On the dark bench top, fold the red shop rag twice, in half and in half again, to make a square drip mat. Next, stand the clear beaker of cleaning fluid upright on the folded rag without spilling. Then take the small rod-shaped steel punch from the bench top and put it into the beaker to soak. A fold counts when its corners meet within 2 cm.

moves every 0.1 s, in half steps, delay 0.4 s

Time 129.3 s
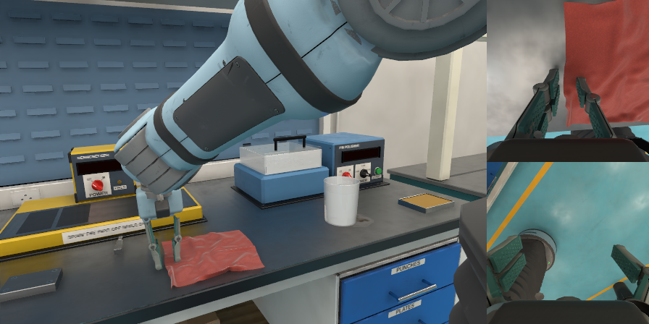C512 R709540354500600500593500464120e674502310 L458580398503600501594497534026e477515341

L504504501500500500494
L507506502
L507506504
L507506504498500501495
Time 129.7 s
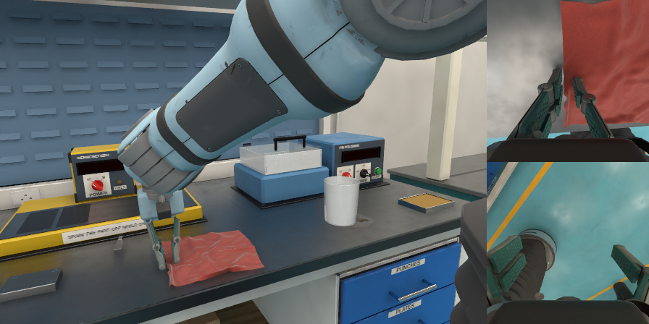C512 R709540354500600500593500464120e674502310 L459581398503600501594496534013e477516341

L507506502
L504504501500500500500
hold
hold
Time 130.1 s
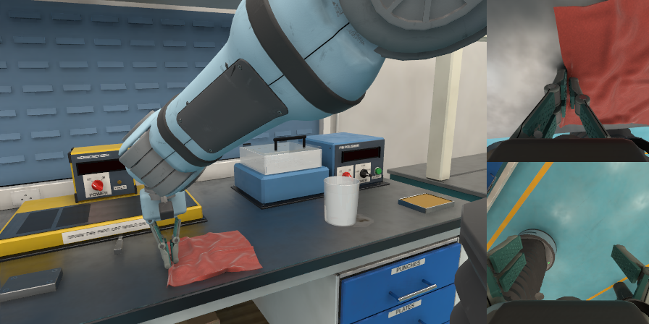C512 R709540354500600500593500464120e674502310 L460581398503600501594497534004e478516341

L504484501
L511464503499500502500
L521454507499502502500
L527452509499502502500
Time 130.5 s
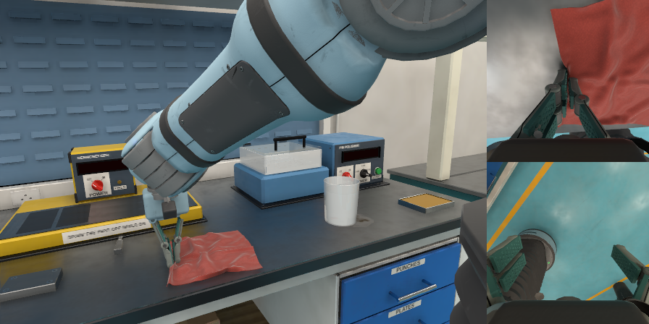C512 R709540354500600500593500464120e674502310 L461581399503600501594497534002e478517341

L536454511497502505500
L543460513497502505500
L546470514497502503500
L550476517497502503500
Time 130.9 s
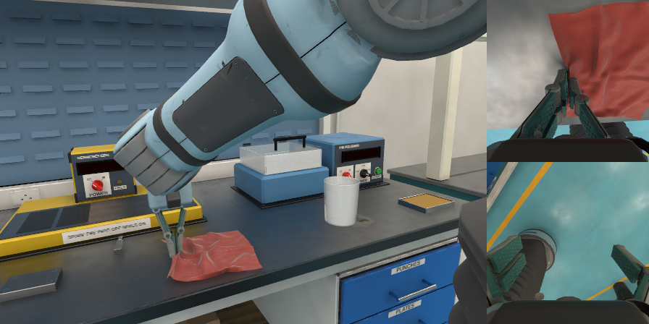C512 R709540354500600500593500464120e674502310 L463575400501600501594499533002e476515340

L555484518497502505500
L557492519497504505500
L555500520497504505500
L553508519499502504500
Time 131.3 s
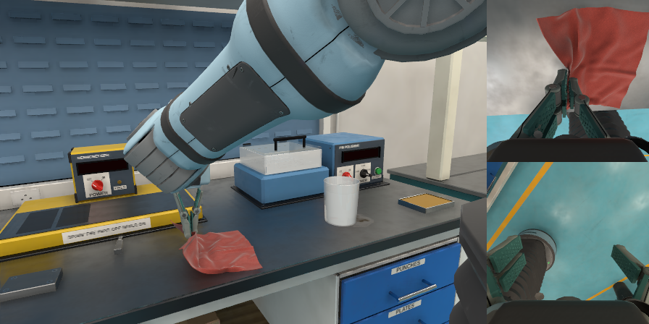C512 R709540354500600500593500464120e674502310 L472566402497600500595503532002e479516343

L550516517499502504500
L543520513499502504500
L525514508
hold
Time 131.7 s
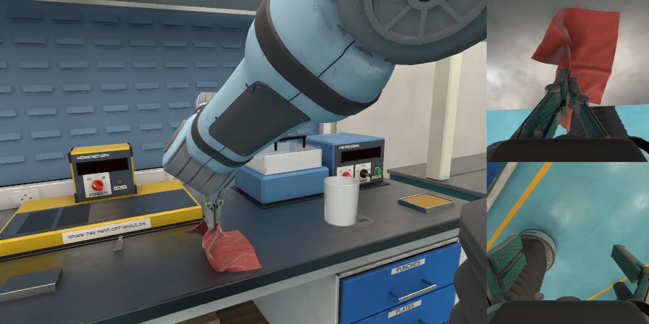C512 R709540354500600500593500464120e674502310 L484564406493600497595507530002e489519349

hold
hold
hold
hold
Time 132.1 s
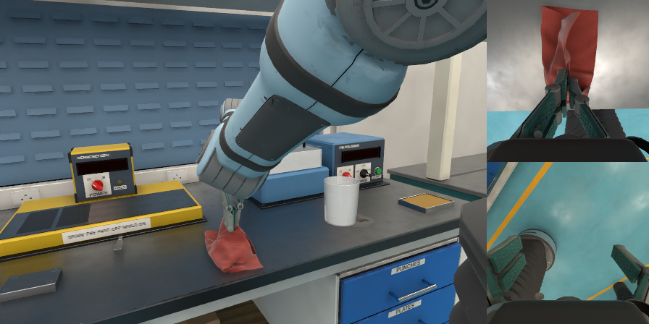C512 R709540355500600500593500464120e674502310 L492568409490599496595510529002e497522352

hold
hold
hold
hold
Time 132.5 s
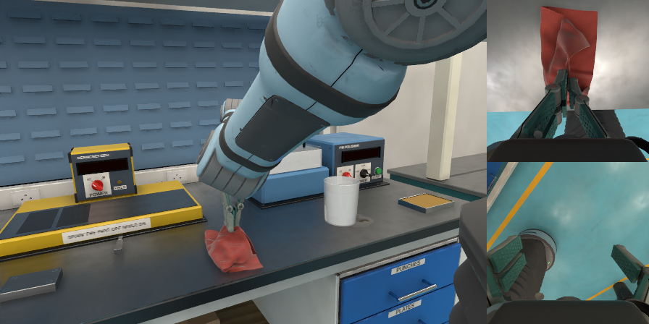C512 R709540354500600500593500464120e674502310 L492568409491600497595510529002e497522352

L500500500
hold
hold
hold
hold
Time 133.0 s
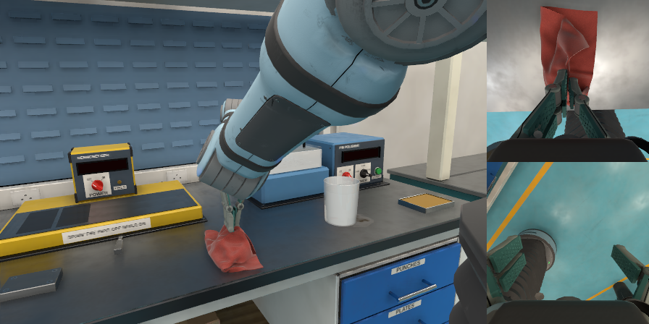C512 R709540354500600500593500464120e674502310 L492568409491600497595510529002e497522352

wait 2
L493508498
L486518496
L486522496
L489520497
L496518499
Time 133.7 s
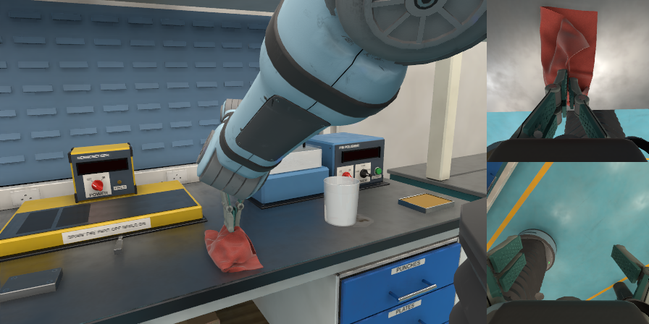C512 R709540354500600500593500464120e674502310 L492568409491600497595510529002e497522352

L504516501
L513516503
L516512504
L511506503
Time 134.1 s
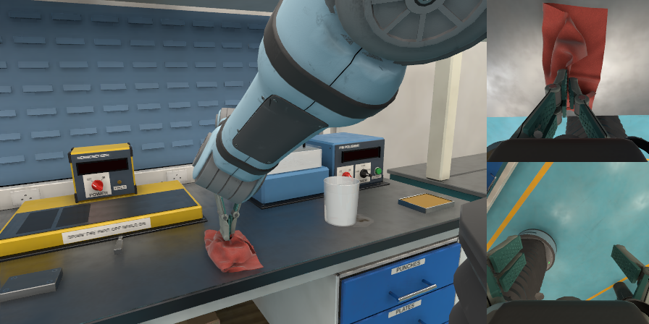C512 R709540354500600500593500464120e674502310 L489572409491600497595510529002e496523351

hold
hold
hold
L509504504501500498500
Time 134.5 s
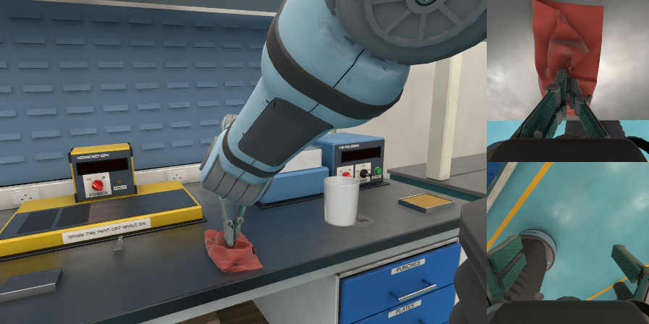C512 R709540354500600500593500464120e674502310 L492576409491600497595510529002e498524351

L521510507501500496500
L523512508503500495500
L521512509503500495514
L518510505501500496500
L516506504501500498500
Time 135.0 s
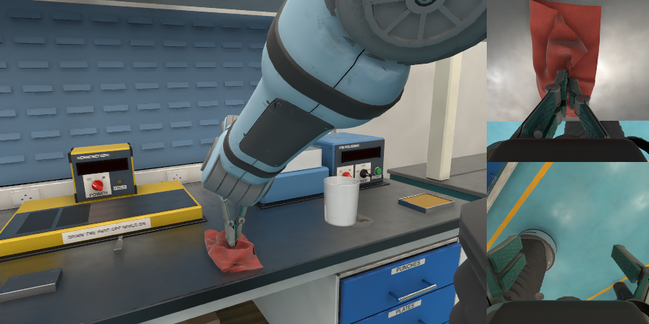C512 R709540354500600500593500464120e674502310 L493576410492600497595509529002e499524351

L514504504
L516504506
L522502506
L527496507
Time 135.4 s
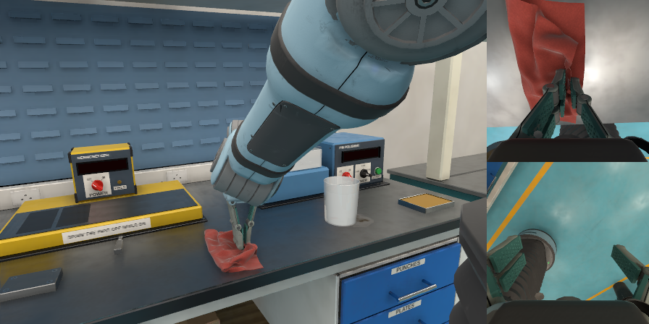C512 R709540354500600500593500464120e674502310 L498579411495600498596505529013e502525353

L520482505
L511466503500500500509
L504454501
L498448501
